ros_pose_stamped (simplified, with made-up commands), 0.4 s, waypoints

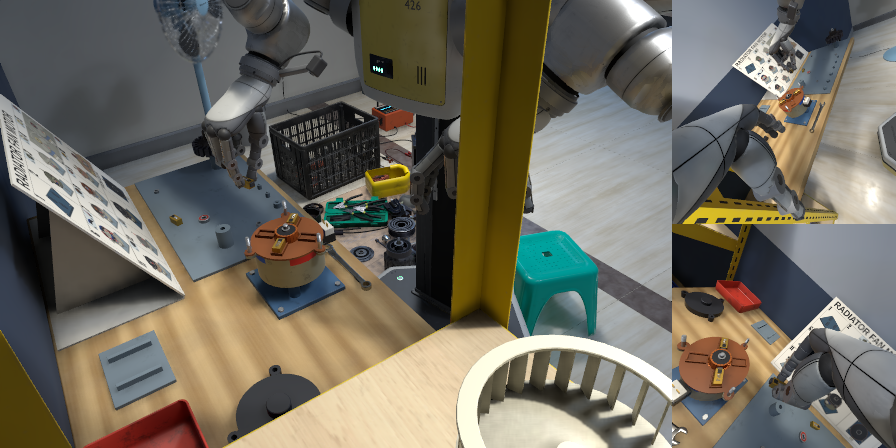R 549 46 150, 7 -1 -100, 100 3 7, 1, tips 16 37 135, 18 60 136, 7 49 68, -12 46 60. L 438 390 187, 0 0 -100, -61 79 0, 104, tips 9 10 133, 26 -112 134, 7 -112 135, -11 -43 71. Base. Camera 930 704 553, -53 -63 -56, -72 69 -8
right_pose: {position: {x: 0.5490, y: 0.0464, z: 0.1498}, orientation: {x: 0.697, y: 0.716, z: 0.021, w: 0.026}}
right_gripper: {position: 0.0012}
right_thumb: {thumb_x: 0.0163, thumb_y: 0.0372, thumb_z: 0.1347}
right_index: {index_x: 0.0176, index_y: 0.0602, index_z: 0.1361}
right_middle: {middle_x: 0.0069, middle_y: 0.0490, middle_z: 0.0675}
right_ring: {ring_x: -0.0115, ring_y: 0.0462, ring_z: 0.0605}
left_pose: {position: {x: 0.4383, y: 0.3900, z: 0.1868}, orientation: {x: 0.325, y: -0.946, z: -0.001, w: 0.002}}
left_gripper: {position: 0.1037}
left_thumb: {thumb_x: 0.0088, thumb_y: 0.0101, thumb_z: 0.1328}
left_index: {index_x: 0.0261, index_y: -0.1120, index_z: 0.1345}
left_middle: {middle_x: 0.0068, middle_y: -0.1124, middle_z: 0.1351}
left_ring: {ring_x: -0.0106, ring_y: -0.0433, ring_z: 0.0712}
base: {forward: 0.0000, left: 0.0000, turn_left: 0.000}

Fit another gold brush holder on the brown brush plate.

right_pose: {position: {x: 0.5649, y: 0.0919, z: 0.1463}, orientation: {x: 0.573, y: 0.819, z: 0.027, w: 0.019}}
right_gripper: {position: 0.0000}
right_thumb: {thumb_x: 0.0172, thumb_y: 0.0500, thumb_z: 0.1310}
right_index: {index_x: 0.0194, index_y: 0.0484, index_z: 0.1317}
right_middle: {middle_x: 0.0069, middle_y: 0.0490, middle_z: 0.0674}
left_pose: {position: {x: 0.4386, y: 0.3899, z: 0.1867}, orientation: {x: 0.325, y: -0.946, z: -0.001, w: 0.002}}
left_gripper: {position: 0.1031}
left_thumb: {thumb_x: 0.0084, thumb_y: 0.0103, thumb_z: 0.1334}
left_index: {index_x: 0.0261, index_y: -0.1121, index_z: 0.1345}
left_middle: {middle_x: 0.0072, middle_y: -0.1132, middle_z: 0.1355}
left_ring: {ring_x: -0.0106, ring_y: -0.0433, ring_z: 0.0713}
base: {forward: 0.0000, left: 0.0001, turn_left: 0.000}
